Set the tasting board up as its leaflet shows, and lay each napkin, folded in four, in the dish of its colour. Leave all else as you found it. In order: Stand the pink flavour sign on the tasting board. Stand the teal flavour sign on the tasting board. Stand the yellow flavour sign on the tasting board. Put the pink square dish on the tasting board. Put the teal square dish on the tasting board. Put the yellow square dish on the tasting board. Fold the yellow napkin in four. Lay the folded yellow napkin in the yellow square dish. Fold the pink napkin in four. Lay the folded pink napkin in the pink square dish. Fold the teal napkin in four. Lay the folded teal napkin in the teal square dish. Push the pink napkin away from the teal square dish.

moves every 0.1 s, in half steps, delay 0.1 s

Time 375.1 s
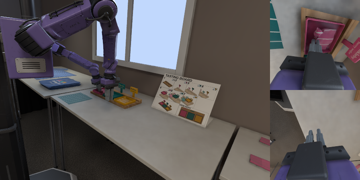C517 R464585459500600500566500575015e465470400 L423611578519596522564471572003e336523572

L498518498
L498514498
hold
hold
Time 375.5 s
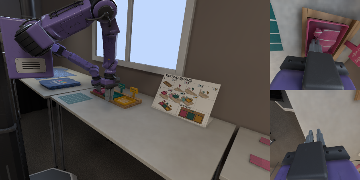C517 R464585459500600500566500575015e465470400 L423614577519596521564472572003e337524572

hold
hold
L500502502498500500514
L500502502500500500507
hold
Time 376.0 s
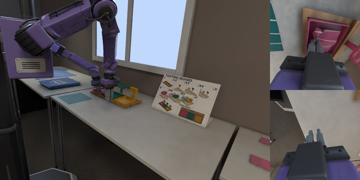C517 R464585458500600500566500575015e465470400 L423614577519596521564472572008e337525572

L500498498500500500500
L500498498
hold
hold
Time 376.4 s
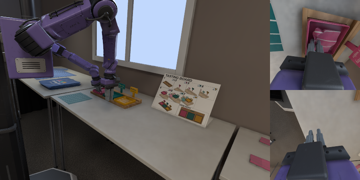C517 R464585459500600500566500575015e465470400 L423614577518596521564472572010e337524572

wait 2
L500496500
L500492498
L497484497
L497478495500500500505
